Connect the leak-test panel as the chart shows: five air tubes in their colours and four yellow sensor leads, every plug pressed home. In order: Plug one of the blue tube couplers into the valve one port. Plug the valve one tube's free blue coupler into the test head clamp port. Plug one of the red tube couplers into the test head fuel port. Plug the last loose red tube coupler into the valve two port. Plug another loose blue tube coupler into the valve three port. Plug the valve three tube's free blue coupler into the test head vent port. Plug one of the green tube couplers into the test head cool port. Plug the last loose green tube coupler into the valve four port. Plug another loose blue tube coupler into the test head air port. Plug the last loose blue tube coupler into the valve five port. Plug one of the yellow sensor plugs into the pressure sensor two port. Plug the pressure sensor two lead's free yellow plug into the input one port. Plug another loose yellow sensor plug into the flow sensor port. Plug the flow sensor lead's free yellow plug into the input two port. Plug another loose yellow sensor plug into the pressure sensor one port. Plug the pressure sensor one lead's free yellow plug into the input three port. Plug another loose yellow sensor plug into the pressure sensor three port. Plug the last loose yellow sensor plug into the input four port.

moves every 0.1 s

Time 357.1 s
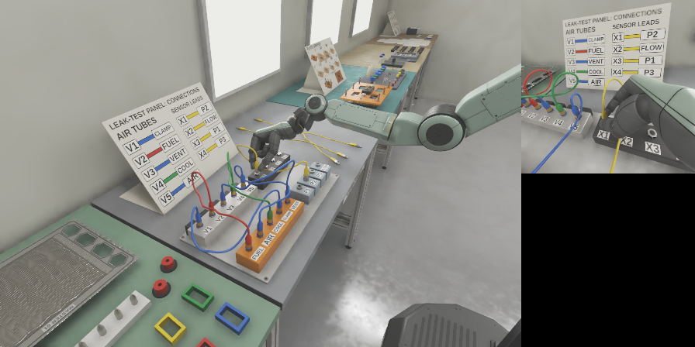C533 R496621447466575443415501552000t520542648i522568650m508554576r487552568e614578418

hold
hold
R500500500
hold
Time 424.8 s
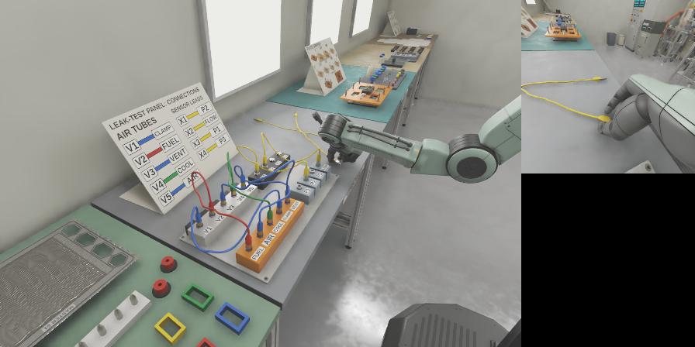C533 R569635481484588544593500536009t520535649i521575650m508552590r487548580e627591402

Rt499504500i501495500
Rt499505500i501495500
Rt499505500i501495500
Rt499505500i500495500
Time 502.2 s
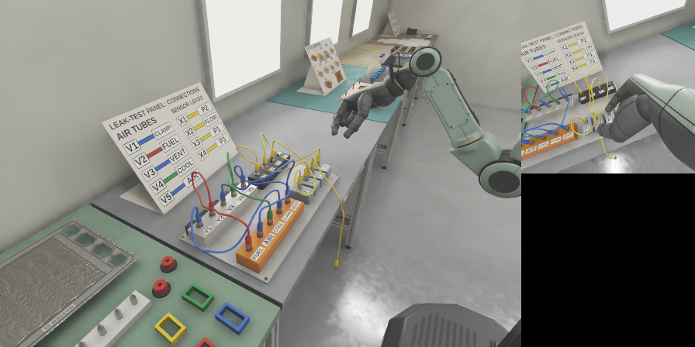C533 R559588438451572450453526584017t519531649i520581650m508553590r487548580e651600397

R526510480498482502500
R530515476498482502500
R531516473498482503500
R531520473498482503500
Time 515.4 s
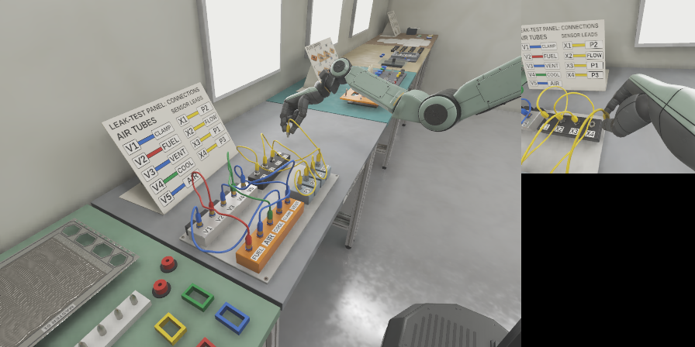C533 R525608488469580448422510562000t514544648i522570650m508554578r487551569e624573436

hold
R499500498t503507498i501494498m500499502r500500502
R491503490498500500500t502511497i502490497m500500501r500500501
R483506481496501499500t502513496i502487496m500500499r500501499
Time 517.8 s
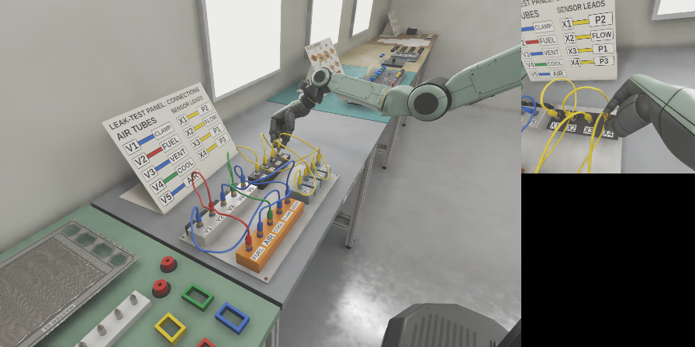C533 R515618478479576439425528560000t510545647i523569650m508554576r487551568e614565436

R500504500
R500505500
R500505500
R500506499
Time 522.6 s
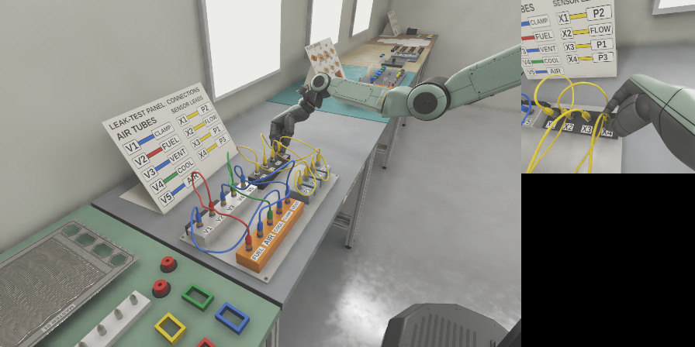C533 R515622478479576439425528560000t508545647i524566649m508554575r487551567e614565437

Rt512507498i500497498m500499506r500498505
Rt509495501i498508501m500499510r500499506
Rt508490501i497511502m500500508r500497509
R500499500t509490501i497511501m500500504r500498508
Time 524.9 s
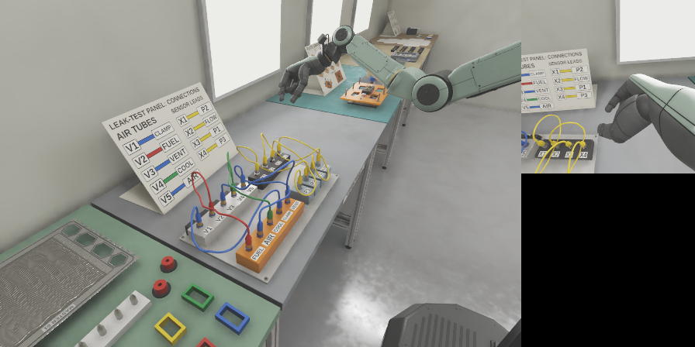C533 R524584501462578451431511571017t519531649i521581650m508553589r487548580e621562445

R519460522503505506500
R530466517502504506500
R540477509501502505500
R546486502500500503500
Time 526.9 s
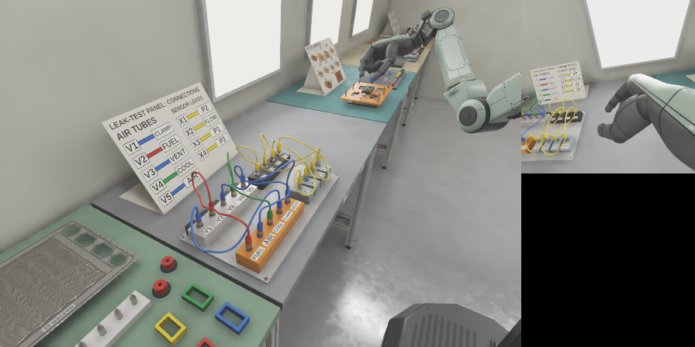C533 R594565503449571451431501573017t519531648i521581650m508553589r487548580e658580444

hold
hold
hold
hold
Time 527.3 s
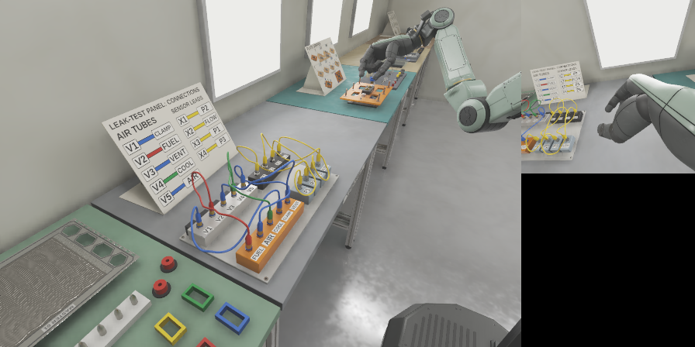C533 R594565503449571451431501573017t519531648i521581650m508553589r487548580e658580444

hold
hold
hold
hold
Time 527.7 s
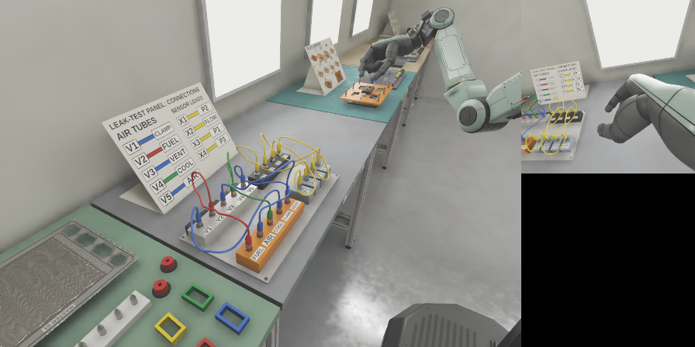C533 R594565503449571451431501573017t519531648i521581650m508553589r487548580e658580444

done
